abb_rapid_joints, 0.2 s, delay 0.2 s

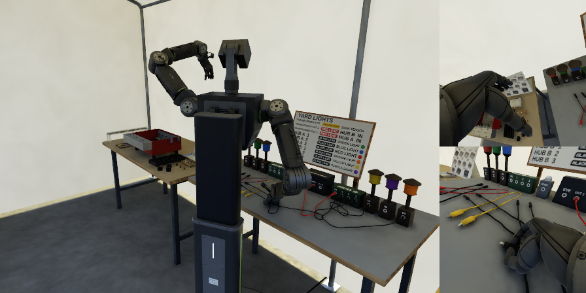R joints -43 25 -17 110 5 -15 50, 235 -139 821, 9 54 -84, 98 -18 -1, 2, tips 14 27 90, 15 47 92, 6 38 53, -8 35 48, -18 34 44. L joints -8 131 35 97 117 -70 29, 479 306 1465, 0 0 -100, -100 0 0, 81, tips 13 10 103, 18 -89 104, 3 -90 105, -11 -90 102, -24 -88 86. Torso joints 890. Base. Camera -1211 -461 1570, 89 37 -28, 38 -92 0
T_ROB_R: MoveAbsJ [-42.5,25.0,-17.0,110.0,4.5,-14.6,50.0], vmax, fine, tool0;
T_ROB_R: g_MoveTo 2.4;
T_ROB_R: Set_thumb [14.3,27.4,90.3];
T_ROB_R: Set_index [15.4,47.2,91.7];
T_ROB_R: Set_middle [5.7,37.7,53.1];
T_ROB_R: Set_ring [-8.0,34.8,47.5];
T_ROB_R: Set_little [-17.5,34.1,43.7];
T_ROB_L: MoveAbsJ [-8.5,130.9,34.6,97.0,116.6,-70.2,29.3], vmax, fine, tool0;
T_ROB_L: g_MoveTo 80.6;
T_ROB_L: Set_thumb [12.7,10.4,103.3];
T_ROB_L: Set_index [17.7,-89.1,104.2];
T_ROB_L: Set_middle [3.3,-89.5,105.2];
T_ROB_L: Set_ring [-10.6,-90.1,102.1];
T_ROB_L: Set_little [-23.6,-87.9,85.7];
Set_torso [890.0];
Set_base [0.0,0.0,0.0];

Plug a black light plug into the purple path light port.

T_ROB_R: MoveAbsJ [-39.9,26.1,-21.7,110.4,4.4,-15.9,48.1], vmax, fine, tool0;
T_ROB_R: g_MoveTo 0.0;
T_ROB_R: Set_thumb [15.3,33.4,88.3];
T_ROB_R: Set_index [16.4,40.7,88.8];
T_ROB_R: Set_middle [5.7,37.7,52.1];
T_ROB_R: Set_ring [-9.0,35.8,46.6];
T_ROB_R: Set_little [-17.5,35.1,42.7];
